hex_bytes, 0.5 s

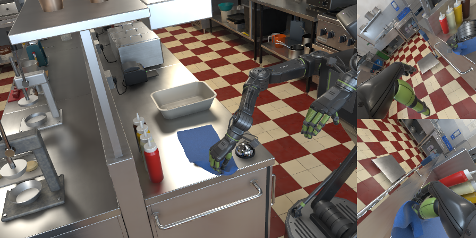R 71 894 1035, -8 99 12, -87 0 -49, 0, tips 16 43 122, 22 58 126, 5 56 124, -13 53 123, -28 55 110. L 380 606 857, 0 100 0, 95 0 31, 96, tips 15 12 123, 21 -106 124, 4 -106 125, -13 -107 122, -28 -104 102. Camera 1836, -6 52 85, 99 12 0

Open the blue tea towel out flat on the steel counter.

8008008008008008008547E263586180B93982B8008F08108028CB7EB81E8CD7EF800800800800800800000800800800800800800800800800800800800800800800
